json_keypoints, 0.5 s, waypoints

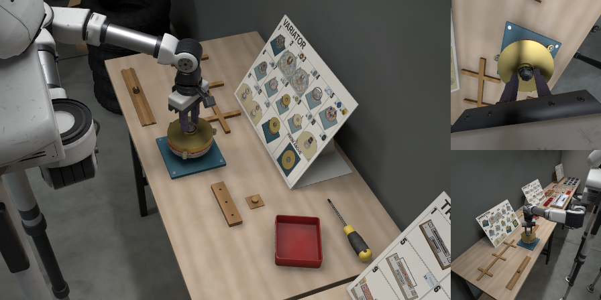R 571 214 957, 0 0 -100, -85 -53 0, 32. Base. Camera 248 -831 1982, 26 64 -72, 93 -36 3
{"arm": {"points": [570.8, 213.7, 1077.4, 592.8, 227.6, 957.4, 548.7, 200.1, 957.4]}, "base": [0.0, 0.0, 0.000]}

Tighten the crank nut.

{"arm": {"points": [570.7, 213.7, 1077.5, 579.1, 219.2, 957.6, 562.1, 208.6, 957.5]}}
